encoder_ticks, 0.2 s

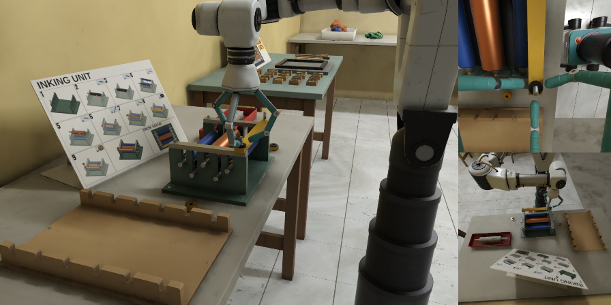R joints 86 27 -93 113 -97 87 120, 378 4 123, 0 0 -100, -83 55 0, 36, tips 0 -24 168, 21 12 168, -21 12 167. Torso joints 370. Camera 179 836 457, 24 -90 -37, -97 -26 0
3024,2357,987,3331,941,3035,3409,36,0,-24,168,21,12,168,-21,12,167,370

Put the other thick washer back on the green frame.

3061,2360,1006,3342,985,3055,3413,36,0,-24,168,21,12,168,-21,12,167,367
